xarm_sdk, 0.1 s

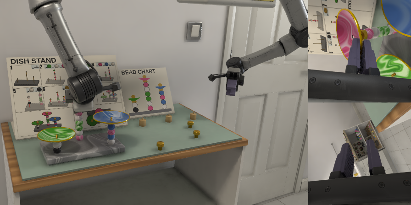R 127 -188 970, -64 63 -44, 31 -31 -90, 26. L 56 490 999, 84 -15 -53, -52 8 -85, 4. Base. Camera -898 745 1304, 84 -46 -29, -46 -88 5
right.set_servo_cartesian([127.3, -188.3, 970.3, -115.9, 0.1, 45.4])
right.set_gripper_position(232)
left.set_servo_cartesian([56.3, 489.7, 998.6, -121.9, -0.5, -99.7])
left.set_gripper_position(40)
base.move(0.0, 0.0, 0.0)

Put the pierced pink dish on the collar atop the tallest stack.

left.set_servo_cartesian([56.2, 489.5, 990.7, -122.2, -0.5, -99.6])
left.set_gripper_position(0)
base.move(0.0, -0.2, 0.0)
